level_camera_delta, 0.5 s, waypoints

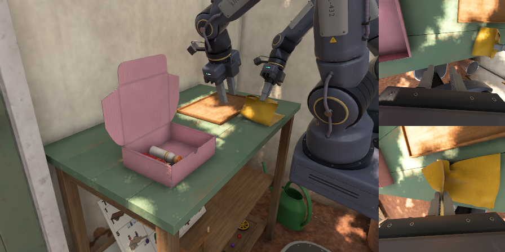R 288 341 1010, -34 87 -37, 58 50 65, 6. L 114 250 778, 26 93 27, 64 -37 67, 33. Base. Camera 427, 0 41 91, 100 0 0

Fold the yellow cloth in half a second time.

R507506507497499502501 L500500500
